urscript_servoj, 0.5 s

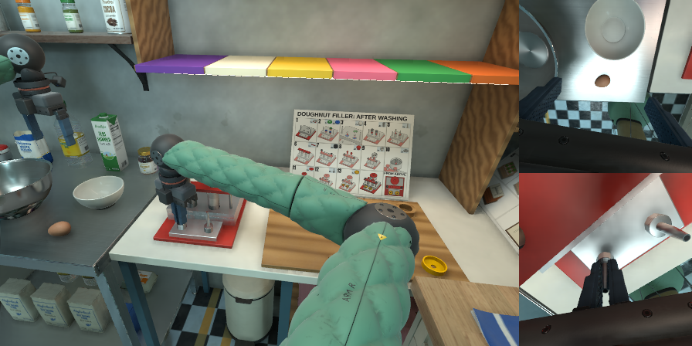R joints 82 18 -84 101 83 -95 97, 708 116 60, 0 0 -100, -25 -97 0, 9. L joints 97 71 -77 111 -82 107 -139, 674 459 270, 0 0 -100, 0 -100 0, 110. Torso joints 614. Base. Camera 202 -290 551, 83 28 -49, 32 -95 1
servoj([1.4315, 0.3179, -1.4598, 1.7598, 1.4460, -1.6542, 1.6864]) # right
rq_move(234) # right
servoj([1.6850, 1.2337, -1.3484, 1.9295, -1.4227, 1.8625, -2.4199]) # left
rq_move(0) # left
set_torso([0.614])
set_base([0.000, 0.000, 0.0000])

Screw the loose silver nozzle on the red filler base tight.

servoj([1.4211, 0.3176, -1.4468, 1.7592, 1.4382, -1.6663, 2.1342]) # right
rq_move(200) # right
set_base([0.000, 0.000, -0.0001])
